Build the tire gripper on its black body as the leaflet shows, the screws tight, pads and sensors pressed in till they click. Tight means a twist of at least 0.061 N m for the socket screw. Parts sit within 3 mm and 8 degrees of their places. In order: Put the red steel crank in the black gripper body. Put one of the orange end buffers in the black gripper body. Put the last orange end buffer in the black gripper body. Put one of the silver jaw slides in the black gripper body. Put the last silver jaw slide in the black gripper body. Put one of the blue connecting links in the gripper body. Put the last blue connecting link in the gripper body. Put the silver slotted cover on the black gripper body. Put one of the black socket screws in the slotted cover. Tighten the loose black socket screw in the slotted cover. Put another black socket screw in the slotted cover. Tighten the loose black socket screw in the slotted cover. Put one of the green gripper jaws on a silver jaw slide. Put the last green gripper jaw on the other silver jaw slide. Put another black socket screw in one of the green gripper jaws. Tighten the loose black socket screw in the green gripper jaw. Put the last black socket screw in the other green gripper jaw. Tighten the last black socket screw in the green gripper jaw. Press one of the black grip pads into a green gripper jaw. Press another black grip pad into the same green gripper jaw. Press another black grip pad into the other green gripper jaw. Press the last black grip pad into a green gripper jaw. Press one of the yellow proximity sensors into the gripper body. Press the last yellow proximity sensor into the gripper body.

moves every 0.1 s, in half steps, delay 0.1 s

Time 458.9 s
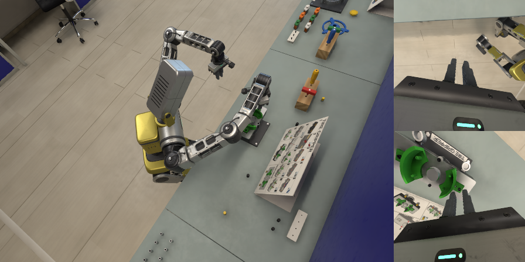C561 R546794437500600500463500593016e504756380 L496785486499600500424500435016e437738526

R500500500500456500500
hold
hold
hold
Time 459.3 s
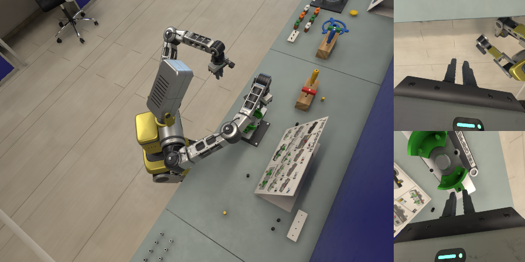C561 R546794437500600500438500578016e504756380 L496785486499600500424500435016e437738526

hold
R500524500499500499500e503504492
R500546500e509512486
R500540500
R500518500
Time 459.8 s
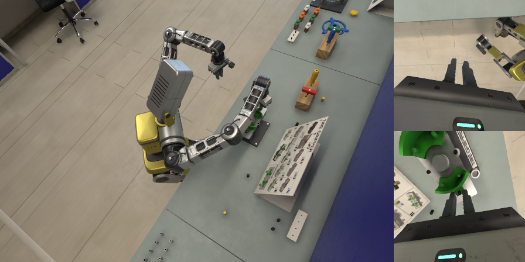C561 R546801437500600500438500578016e505758378 L496785486499600500424500435016e437737526

hold
hold
R500500500500500500484
hold
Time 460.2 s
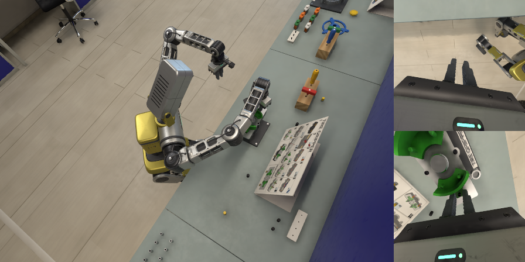C561 R546801437500600500438500578007e506758378 L496785486499600500424500435016e437737526

hold
hold
hold
R500502500
R500504500
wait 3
R500504500500546500500
R500504500500592500500
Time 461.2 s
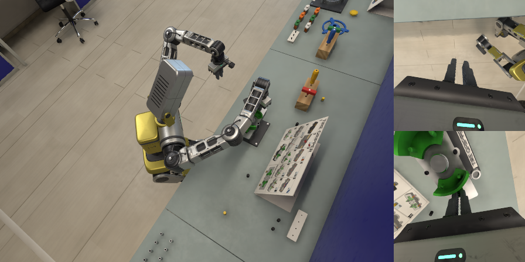C561 R546801437501600500448500585007e506758378 L496785486499600500424500435016e437737527

R500504500500610500500
R500504500500612500500
R501504499500614500500
R501504499500614500500
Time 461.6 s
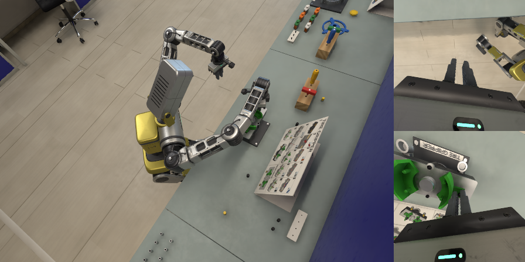C561 R546801437500600500526500596007e505757378 L496785486499600500424500435016e437737527

R501504499501612499500
R501504499501612499500
R500504497500614500500
R499504499500614500500
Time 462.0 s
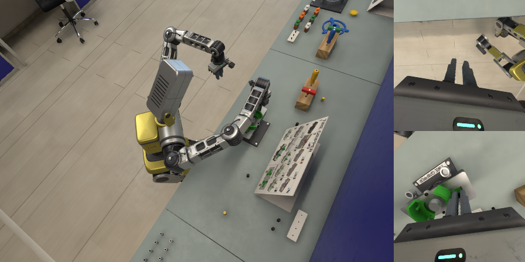C561 R546801437501600500589500546007e505756378 L496785486499600500424500435016e437737526

R500504500500612500500
R500504500500612500500
R500504500500612500500e496490501
R500504500500612500500
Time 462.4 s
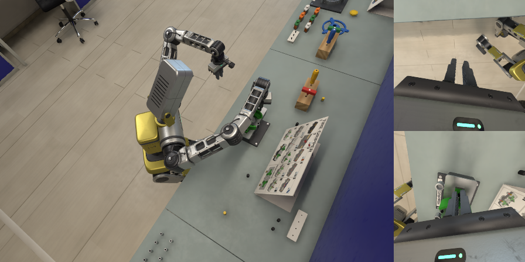C561 R546801437500600500594500466007e505755378 L496785486499600500424500435016e437738526

R500504500500612500500
R500504500500614500500
R500504500500614500500
R500502500500612500500
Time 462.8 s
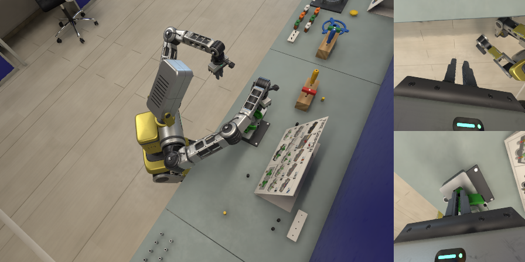C561 R546801436500600500538500408007e504754378 L496785486499600500424500435016e437738526

R500502500500612500500
R500502500500612500500
R499502501500612500500
R499502501500612500500
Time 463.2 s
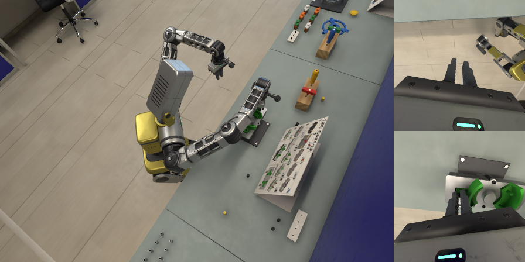C561 R546802436500600500458500409007e503752379 L496785486499600500424500435016e437738526

R499502501500610500500
R499502501500610500500e493486504
R499502501500612500500
R499502501500612500500
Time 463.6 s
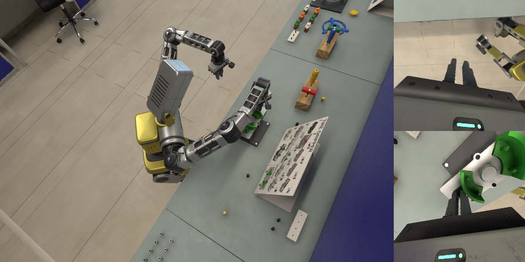C561 R546802436501600500405500469007e502750379 L496785486499600500424500435016e437737526

R500502500500612500500
R500502500500604500500
R500502500500566500500
R500502500500524500500
